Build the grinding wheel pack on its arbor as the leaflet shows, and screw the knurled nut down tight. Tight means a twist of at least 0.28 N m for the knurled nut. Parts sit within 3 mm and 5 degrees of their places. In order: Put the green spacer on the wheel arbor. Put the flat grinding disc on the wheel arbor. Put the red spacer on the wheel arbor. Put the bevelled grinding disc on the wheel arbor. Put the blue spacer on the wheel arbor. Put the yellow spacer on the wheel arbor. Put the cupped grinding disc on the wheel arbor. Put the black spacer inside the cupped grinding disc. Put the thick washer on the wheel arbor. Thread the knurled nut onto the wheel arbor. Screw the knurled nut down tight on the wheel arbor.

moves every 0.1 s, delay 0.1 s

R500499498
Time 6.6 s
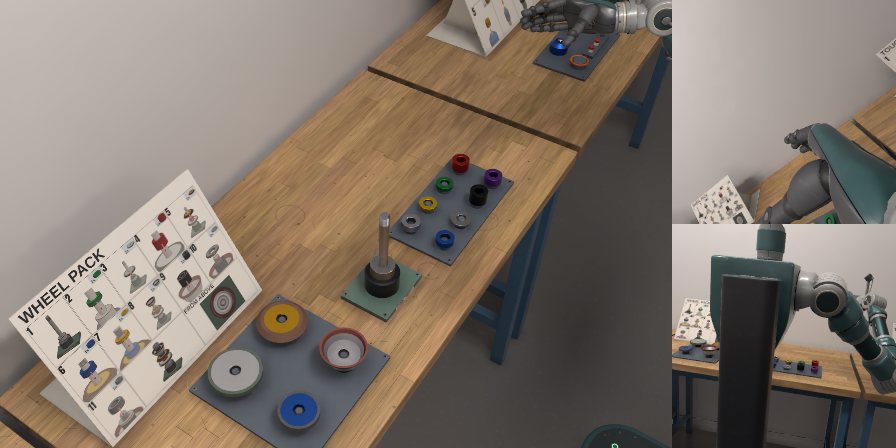C547 R598707581416517449449502586096t515488623i521606624m504606625r487607622l472604602e709753555

Rm500498500
Ri498500500m500481499r500489501l500498501
Ri496500500m500456485r500458494l502476507
Ri495500500m502444462r502436467l506446496
Rm502457456r503448447l507438468
Ri498500500m502481468r502475456l504461454
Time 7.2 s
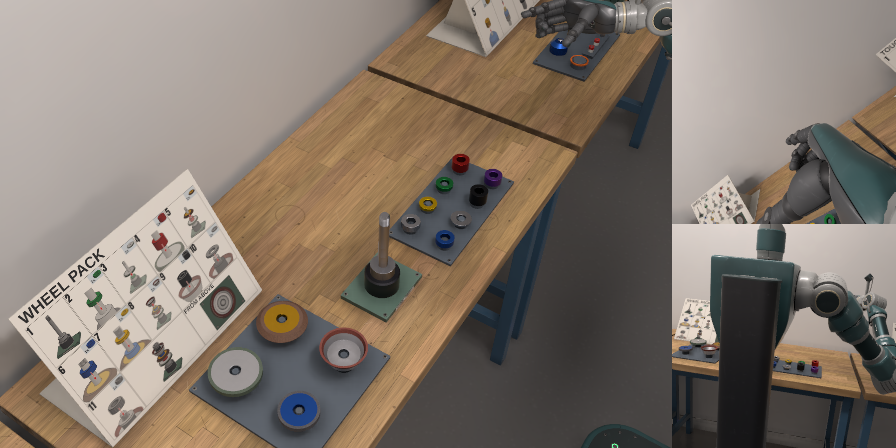C547 R598707581416517449449502586076t515488623i517605624m505553601r488551604l476564606e709753555

Rl502488462
Rm500499494
Rm500500495r500501495l501500494
Rl500500498 B501503500
B502510500
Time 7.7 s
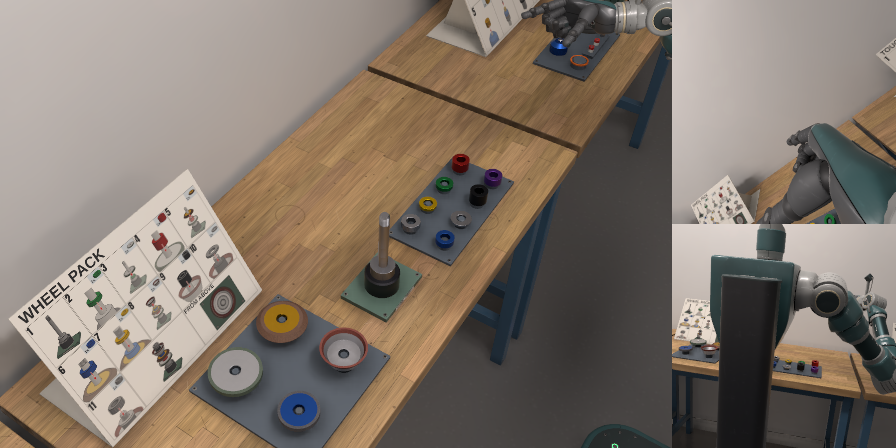C547 R598707581416517449449502586072t515488623i516605624m506543575r490540569l479539560e709753555

B505520500
B507530500
B510539500
B512546501
B513552501
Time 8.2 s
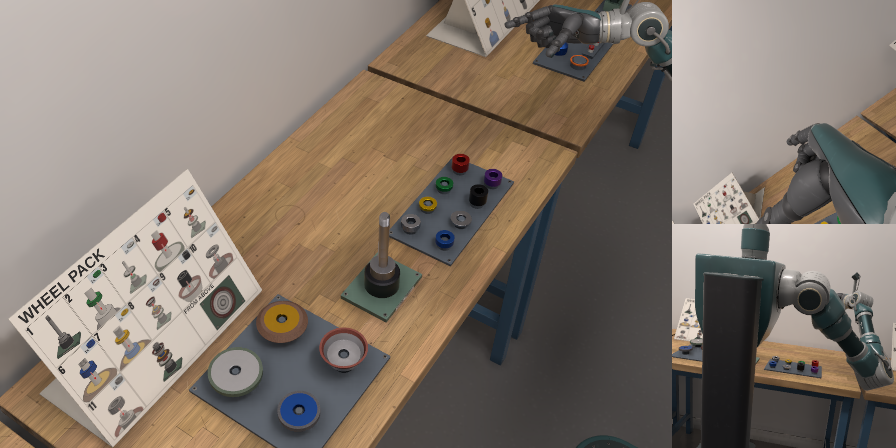C547 R587707571416517449448502586072t515488623i516605624m506544574r490540567l478539560e699753547

B514558500
B515562500
B516565500
B516566500
B516565500
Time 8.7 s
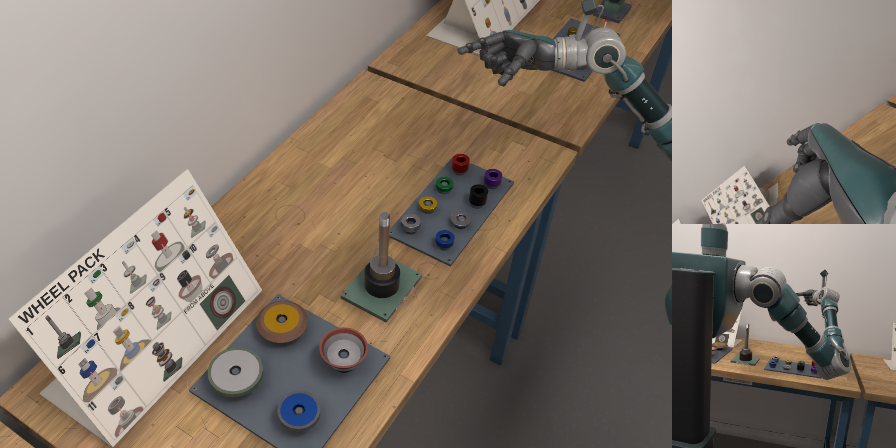C547 R560707549416517449448502586072t515488623i516605624m506544574r490540567l478539560e674753525

B516563500
B515559500
B514555500
B512549501
B510541500
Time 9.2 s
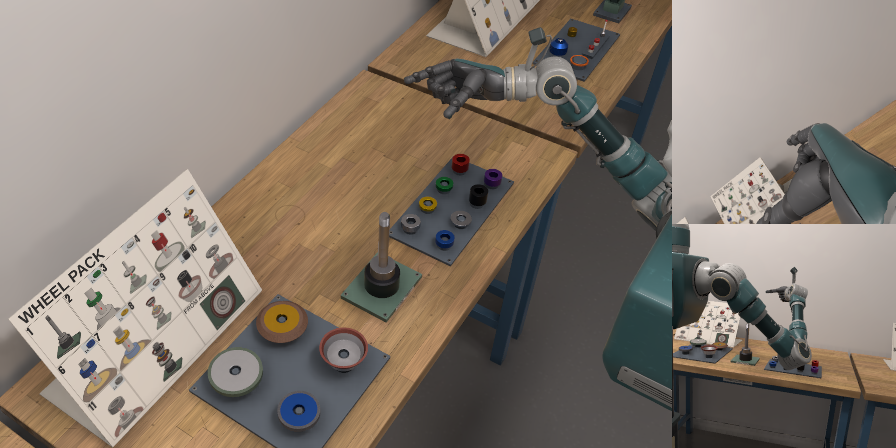C547 R535707527416517449448502586072t515488623i516605624m506544574r490540567l478539560e648753503

B508533500
B506524500
B504514500
B502505500
hold
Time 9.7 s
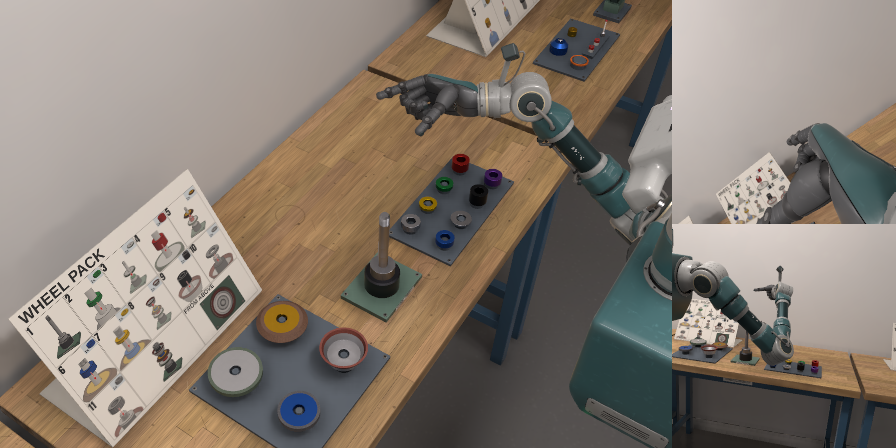C547 R523707517416517449448502586072t515488623i516605624m506544574r490540567l478539560e635753491

hold
hold
hold
hold
hold
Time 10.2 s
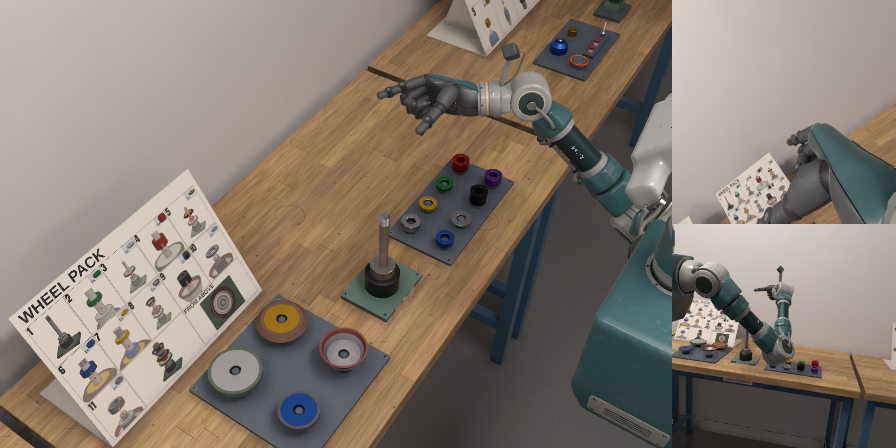C547 R524707518416517449448502586072t515488623i516605624m506544574r490540567l478539560e635753492

hold
hold
R500502498
R500507498e500508500
R500515498e500516501
R500522498e501522500
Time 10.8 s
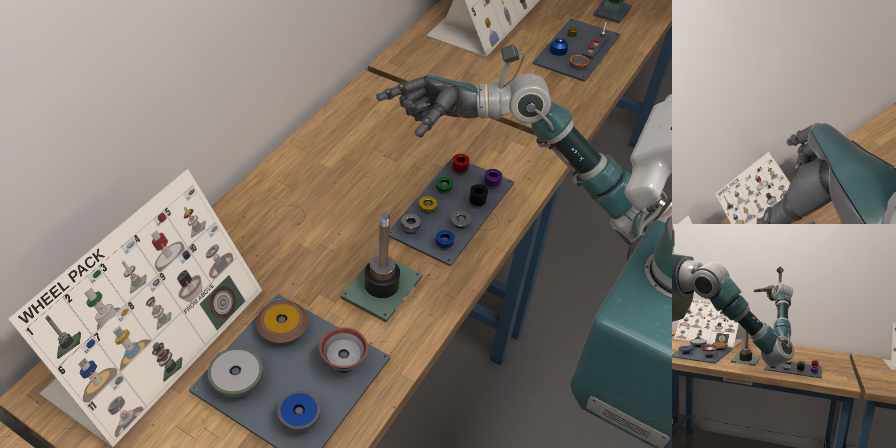C547 R524709518416517449448502586072t515488623i516605624m506544574r490540567l478539560e635754491

R500526498e502524498
R500524498e501523498
R501521498e501521499
R501519498e501520500
R500518498e500520501
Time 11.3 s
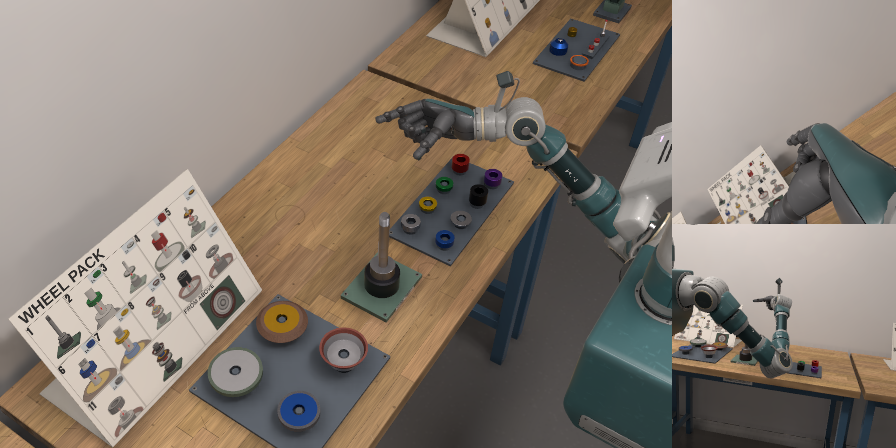C547 R524723518416517449448502586072t515488623i516605624m506544574r490540567l478539560e635769491

R500518498e500520501
R500517498e499519502
R500511498e498515503
hold
hold
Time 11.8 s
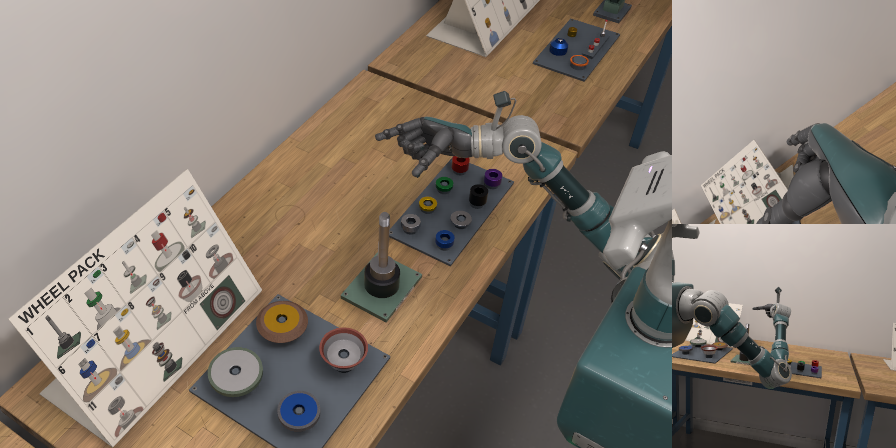C547 R524732517416516449448502586072t515488623i516605624m506544574r490540567l478539560e634777491

hold
hold
hold
hold
R499499497
R496498495501499499500
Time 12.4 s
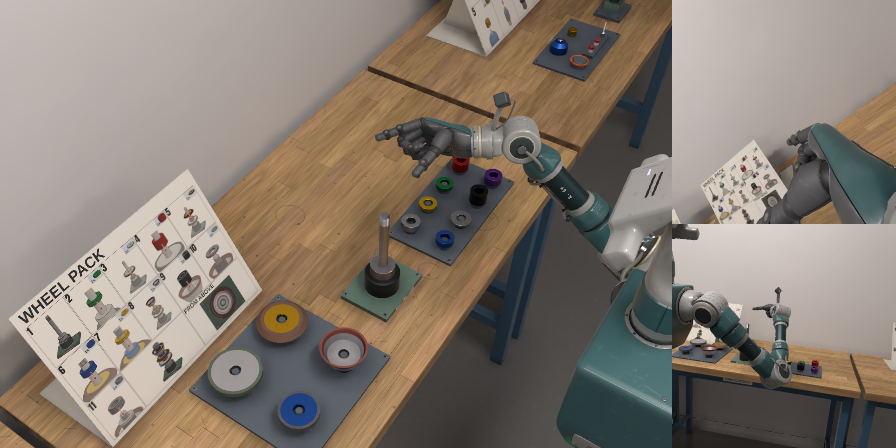C547 R524732517416517449448502586072t515488623i516605624m506544574r490540567l478539560e634777492

R493496491502497498500
R490494488503496497500e495489511
R487494486504496496500e495486514
R486493485504496495500e493483516
R485493483505495493500e492480517
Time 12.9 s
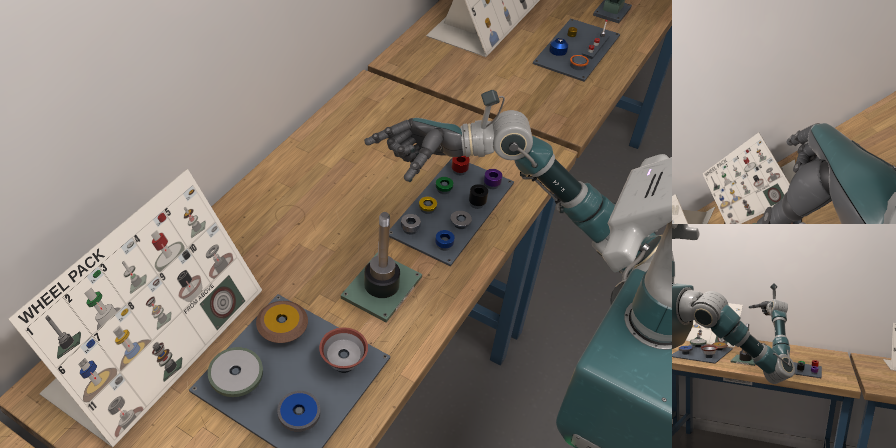C547 R518730512420524445443501582072t515488623i516605624m506544574r490540567l478539560e632773496

R486494482506495492500e492477518
R487495483507496492500e493474518
R488497485508497490500e494471519
R491498489509498489500e496467519
R494500494509500488500e499465517
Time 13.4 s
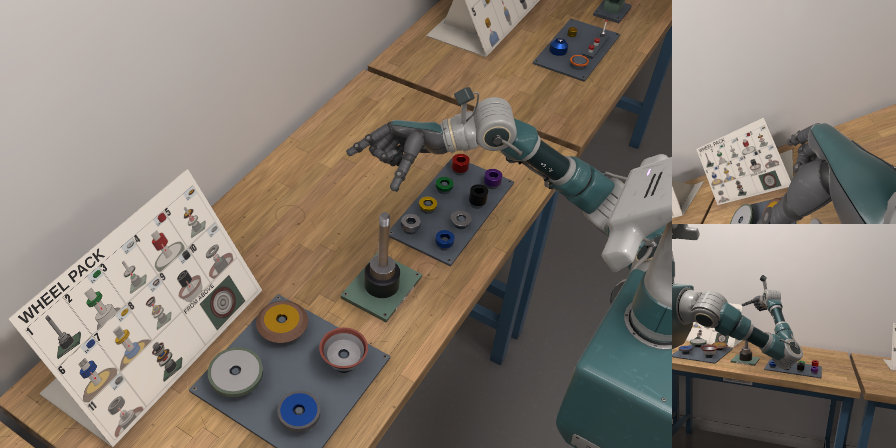C547 R511728504430543443438501578072t515488623i516605624m506544574r490540567l478539560e627760506

R497502499509502488500e501464515
R501503504509504488500e503464513
R506504510509506487500e506464511
R511503516509508487500e511462509
R515503522509510488500e513464506
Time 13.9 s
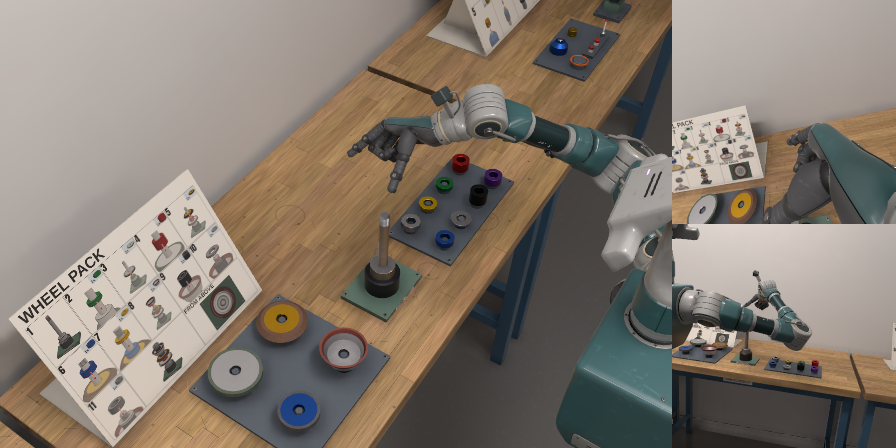C547 R512731508439567457444502583072t515488623i516605624m506544574r490540567l478539560e628740514

R520503527508511489500e515466503
R524503530507513489500e518469501
R527502532506514490500e520471500
R530501532505514491500e521476498
R533500533504515493500e520483496
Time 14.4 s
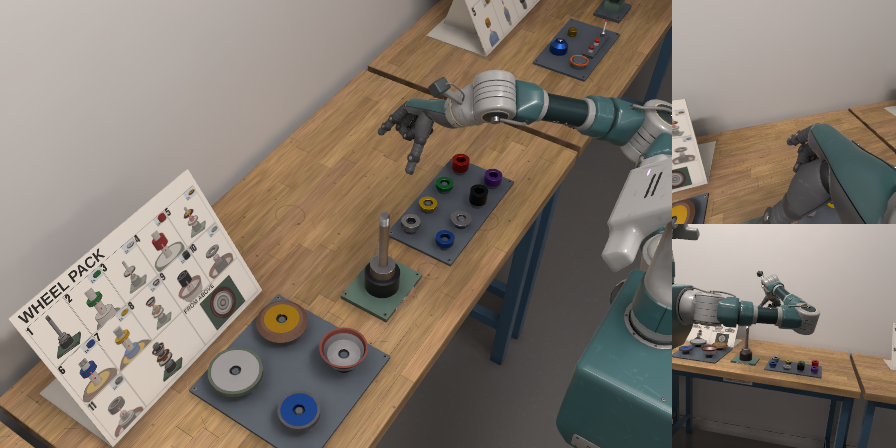C547 R525733526447582480465500594072t515488623i516605624m506544574r490540567l478539560e637722515

R533501530503515494500
R533503527502514494500
R532503525501513495500
R531502522501512496500
R528502518501511497500
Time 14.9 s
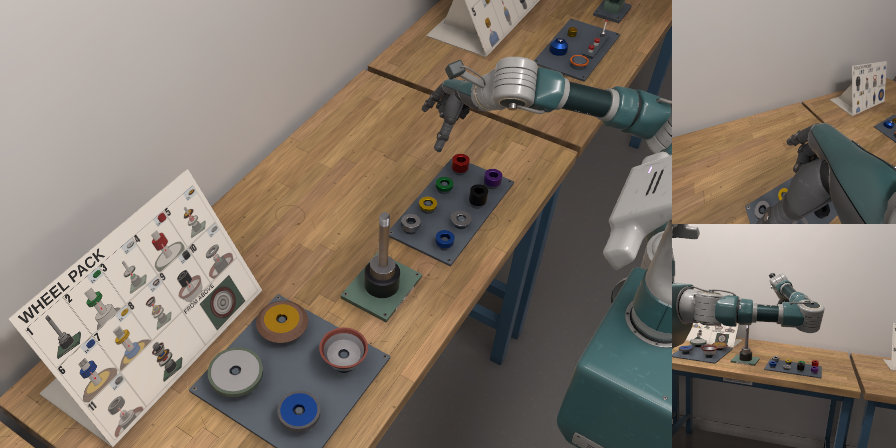C547 R543735542453588496491500600072t515488623i516605624m506544574r490540567l478539560e647717513

R525502515500510498500
R521503512500508498500
R516503508500506498500
R512502505500505499500
R508501503500503500500
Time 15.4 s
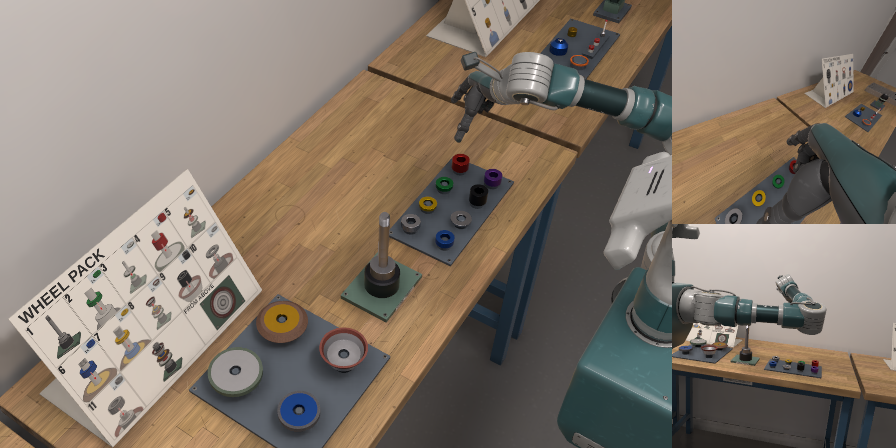C547 R555736550456590503506500600072t515488623i516605624m506544574r490540567l478539560e653717510

Re504493499
hold
Re501493500
Re501494500
hold
Re501494499
R501499498500501500500
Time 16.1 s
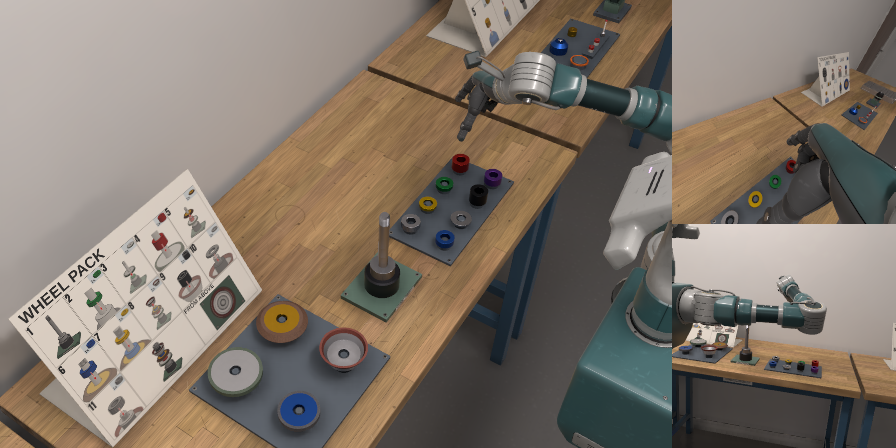C547 R556737551456590504508500600072t515488623i516605624m506544574r490540567l478539560e655716510

R501499497
hold
hold
R500500498
R500505500t500506501i499495501
R500513504t500511501i499489501
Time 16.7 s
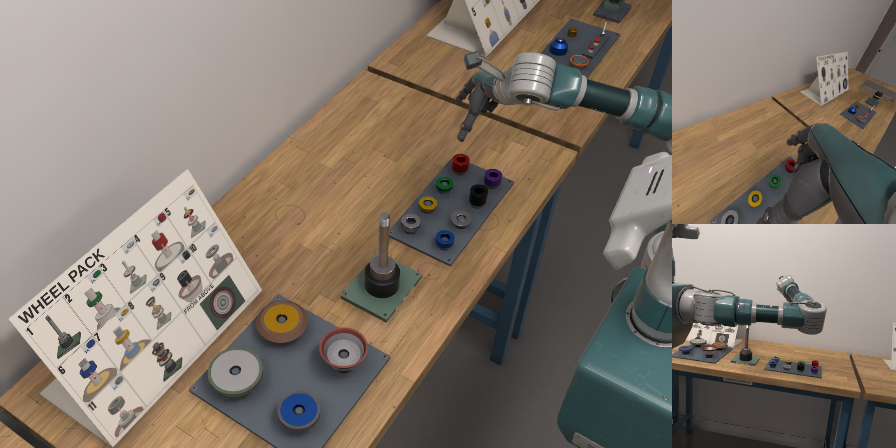C547 R557737551456590504509500600072t515488623i516605624m506544574r490540567l478539560e655716510

R501523509t500512501i500489501
R501532512t500513500i500488500
R500538515t500513500i500487500
R499542516t500508500i500493500
R499543516500499500500t500507500i500494500m500500499r500500499l501500499
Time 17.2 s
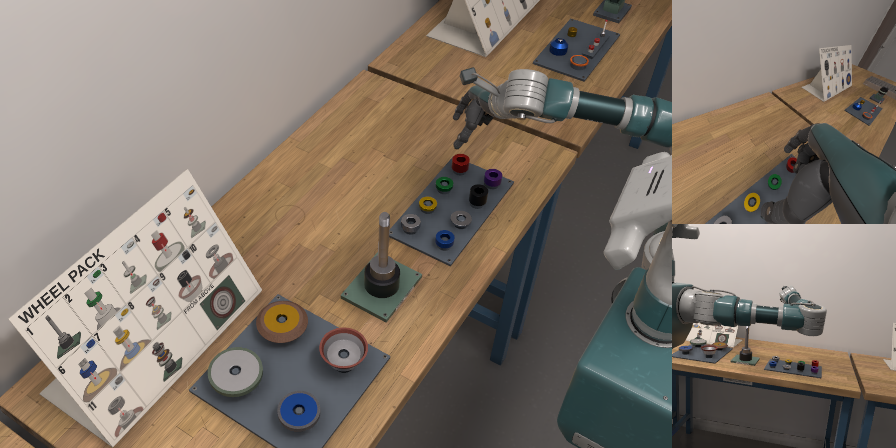C547 R557751557456590504509500600046t515505624i515588625m506544574r490540567l478539560e656718509

R500543516t500502500m501500500l501500500
R501543516t500502500i500497500
R501543515t500508500i501492500m500500499r500500498l500500499
R500540514t499500500i500499500m499500500r501500500l500500501
R500536511t500506500i500493500m500500499r500500499l500500499
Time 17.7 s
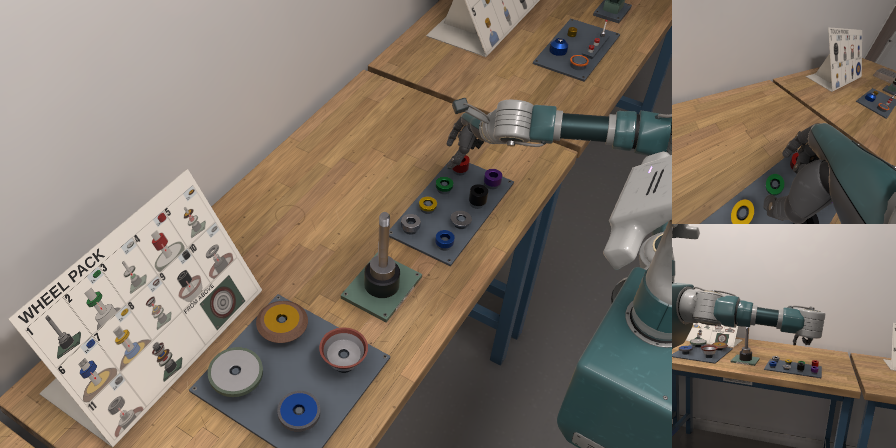C547 R557775567456590503507500600035t515512624i515581625m507544574r490540566l479539559e653723510

R500527507t500498500i500503500m500500501r500500501l500500501
R500517503i500502500
R501508501
hold
hold
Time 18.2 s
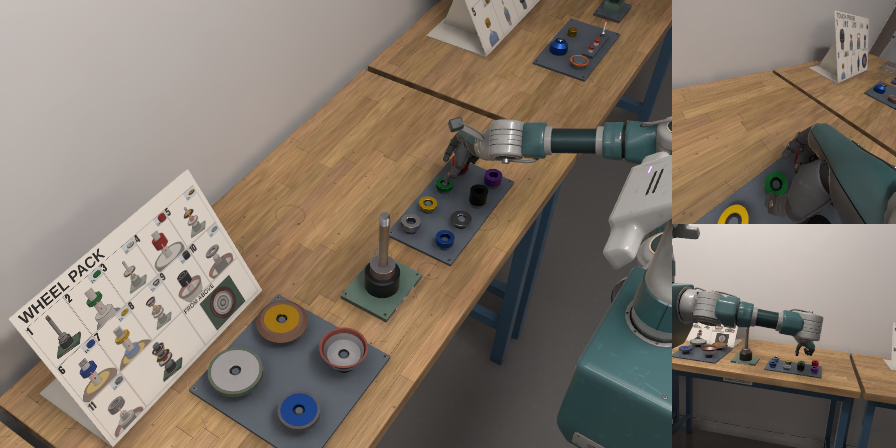C547 R557789571456590503508500600034t515513624i515580625m506544574r490540566l479539560e650726511

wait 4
R500498498
hold
hold
R500499499
R500500499
R500506499
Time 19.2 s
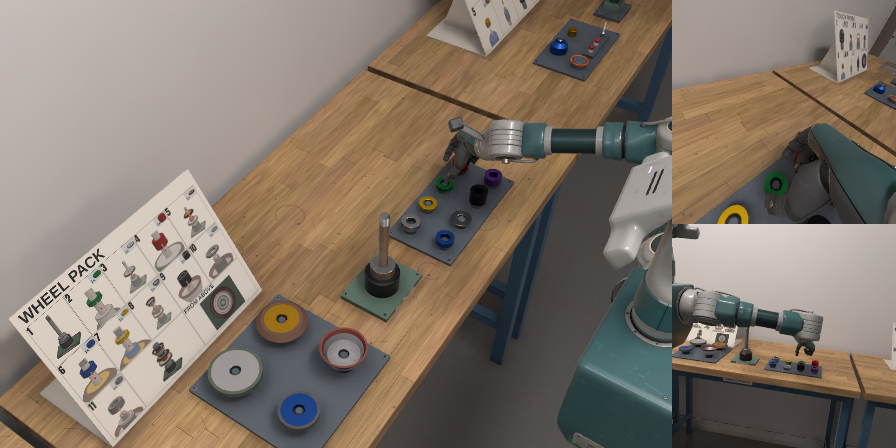C547 R557788571456590503508500600034t515513624i515580625m506544574r490540566l479539560e650726511

R500513499
R500519500
R501520500e493504502
R501519499e493504502
R500514499e495504501
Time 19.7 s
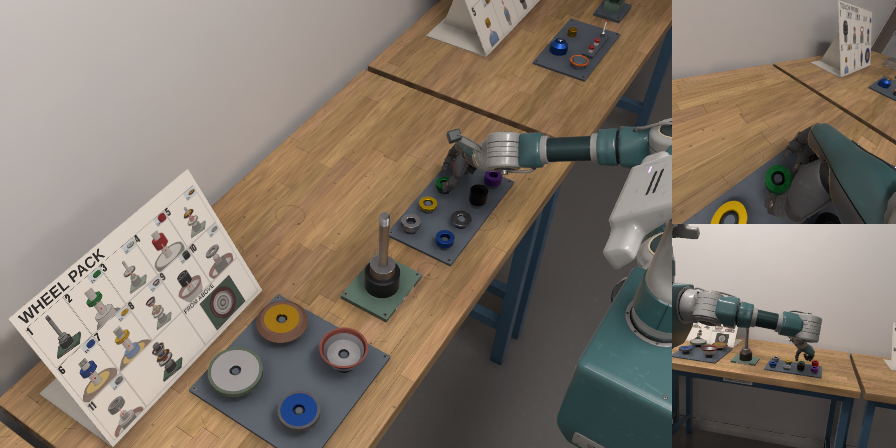C547 R557797572456590503508500600034t515513624i515580625m506544574r490540566l479539560e648728512

R500508498
hold
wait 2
Rt500505500i500495500
hold
Rt500505500i500495500
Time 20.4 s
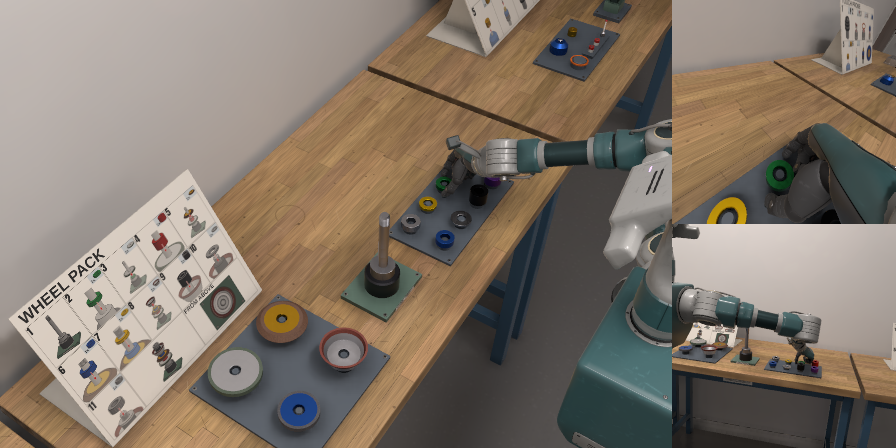C547 R556801571456590503508500600033t515514624i515580625m506544574r490540566l479539560e647729512

Rt500504500i500495500
Rt500504500i500495500
Rt500504500
Rt500504500i500496500
hold
Rt500508498i501491498m500500497r500500498l500500498
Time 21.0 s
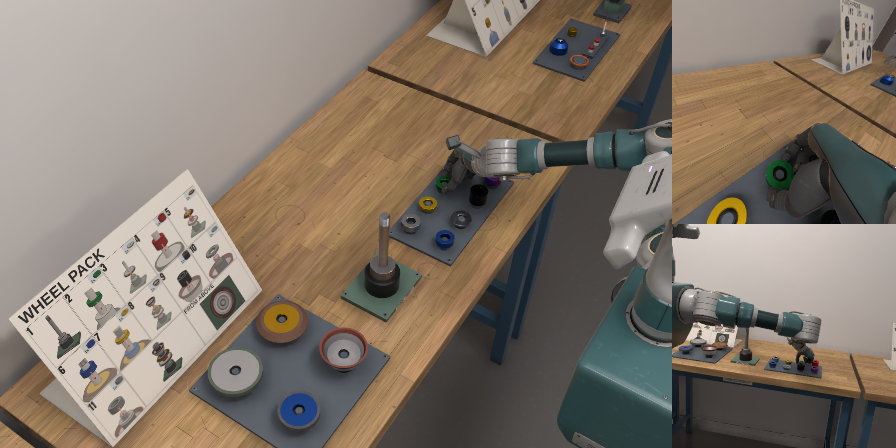C547 R556800572456590503508500600023t515520625i515572626m506544574r490540566l479539560e647729512

Rt501513497i502486497r500500497l501500497
R500495498t501514497m500500497
R500488498t501515497i501486497m500500497r500500497l501501497
R498477494m500500497r500500497
R494468486m500500497l500500498
R489462478m500500497r500500497l500500498
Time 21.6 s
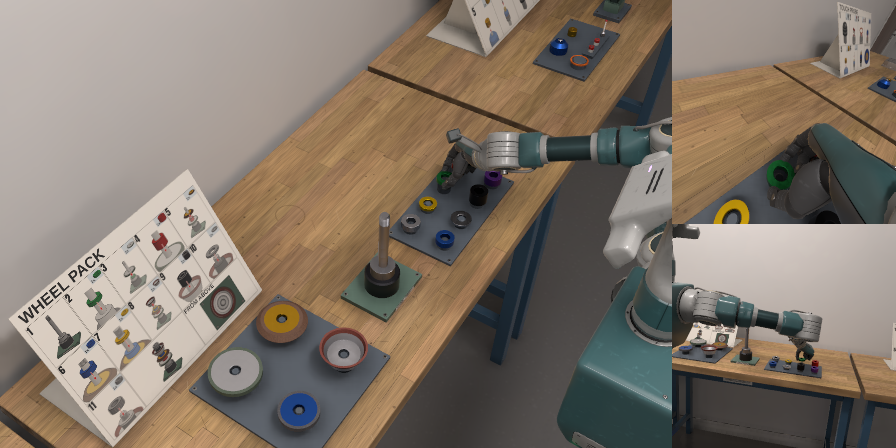C547 R556794570456590503508500600021t515521624i515571625m506544569r490540561l479540556e648728512

R485462471
R482464466m500500497r500501497l500501498
R481467463
R480469462m500500497r500501498l500501498
R479470462
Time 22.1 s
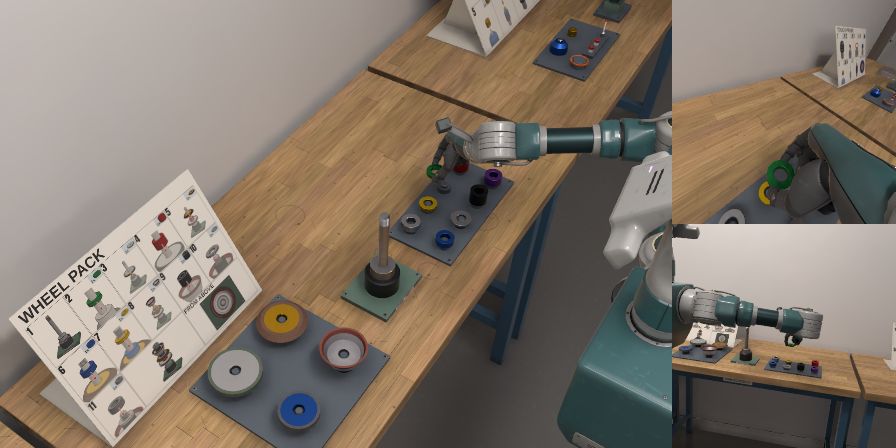C547 R547774553456590504508500600021t515521624i515571625m506544565r490541558l478541553e648724512

R479472461
R479472459m500501499r499501499l500501499e479496506
R479473459e475495506
R479474459e473495506
R478476458e467496505
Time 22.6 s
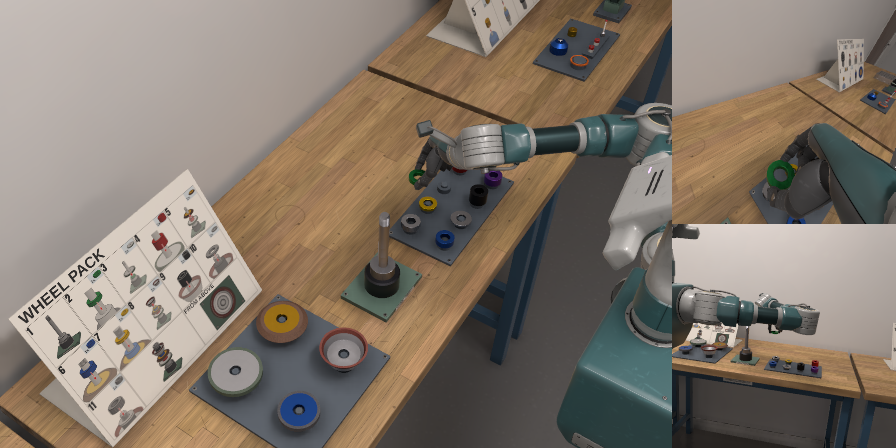C547 R535759532456590504508500600021t515521624i515571625m506545563r490542556l478542551e638723515

R478477457e465499504
R478479457e461497502
R478481457
R480485460
R483491466
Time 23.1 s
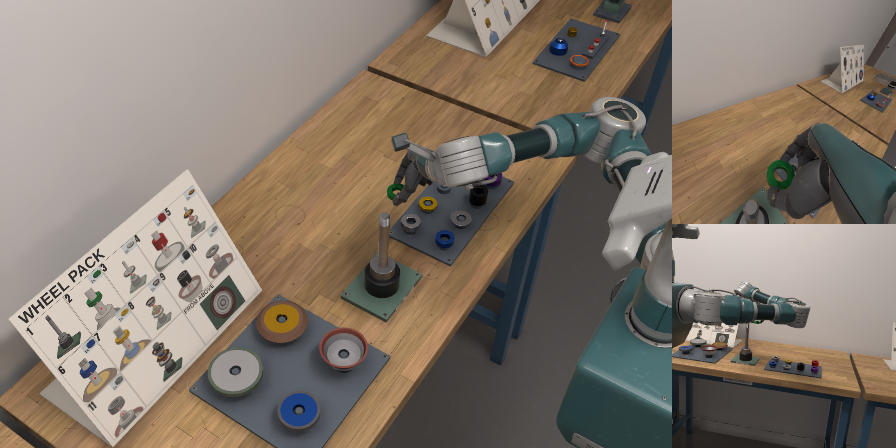C547 R523748510456590503508500600021t515521624i515571625m506545563r490542556l478542551e617721517

R488498476
R494506487
R498508495
R500504498
hold
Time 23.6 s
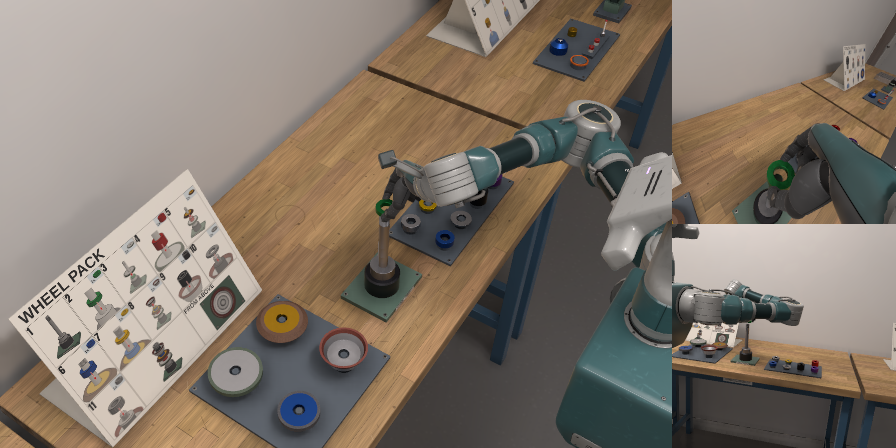C547 R518749502456590503508500600021t515521624i515571625m506545563r490542556l478542551e606721516

hold
R499505497
R498510497
R499512498
R500511498
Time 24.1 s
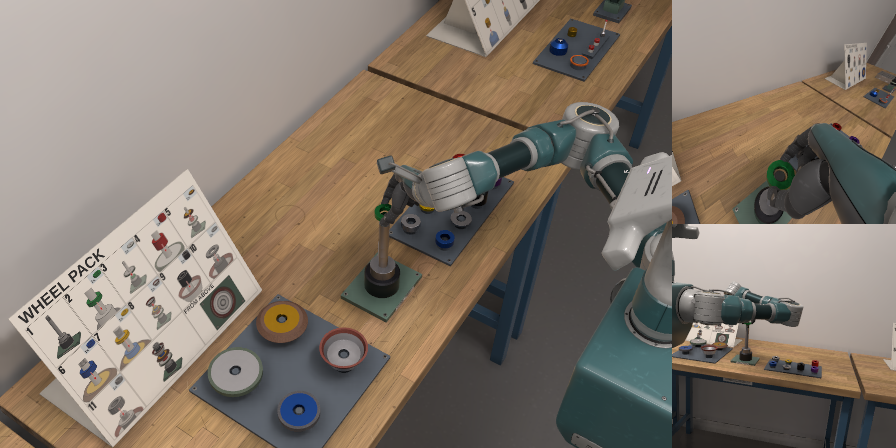C547 R517752501456590503508500600021t515521624i515571625m506545563r490542556l478542551e606722516

R501515498
R501520498
R500528499
R500536499
R501540498
